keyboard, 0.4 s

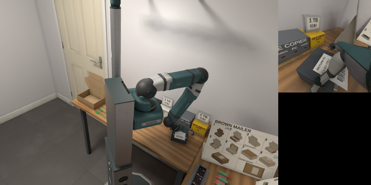R 380 935 936, 11 87 49, 98 0 -21, 96, tips 15 -34 108, 21 127 109, 4 128 110. Base. Camera 1005, 3 54 84, 100 -6 0

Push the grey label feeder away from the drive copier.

> f3 thumb 0 3 2 index 0 -4 2 middle 0 -3 2
